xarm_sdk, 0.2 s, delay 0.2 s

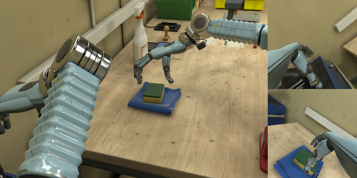R 497 -535 96, -4 16 -99, 97 25 0, 95, tips 16 34 126, 25 145 127, 6 144 128, -11 145 122, -27 147 106. L 619 -16 228, 0 0 -100, -100 0 0, 108, tips 16 -23 126, 25 -155 127, 6 -155 127, -11 -156 122, -28 -156 103. Camera 235 366 605, 31 -81 -50, -94 -34 -4
right.set_servo_cartesian([497.1, -534.8, 95.7, -180.0, -9.7, 104.7])
right.set_gripper_position(744)
right.move_thumb(16.3, 33.6, 126.4)
right.move_index(25.0, 144.9, 127.3)
right.move_middle(6.3, 144.4, 127.7)
right.move_ring(-11.3, 145.4, 122.5)
right.move_little(-27.1, 147.5, 106.1)
left.set_servo_cartesian([619.0, -16.0, 228.3, 179.9, 0.0, -90.0])
left.set_gripper_position(850)
left.move_thumb(16.1, -22.7, 126.3)
left.move_index(24.9, -155.2, 127.3)
left.move_middle(6.5, -155.1, 127.3)
left.move_ring(-11.3, -155.9, 122.4)
left.move_little(-27.9, -155.8, 103.1)

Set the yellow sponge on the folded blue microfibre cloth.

right.set_servo_cartesian([474.0, -506.4, 157.0, -179.9, -10.2, 105.2])
right.set_gripper_position(742)
right.move_thumb(16.2, 33.2, 126.2)
right.move_index(24.9, 144.7, 127.5)
right.move_middle(6.3, 144.6, 127.7)
right.move_ring(-11.2, 145.6, 122.4)
right.move_little(-27.1, 147.9, 105.8)
left.set_servo_cartesian([619.0, -15.9, 228.3, 180.0, 0.0, -90.0])
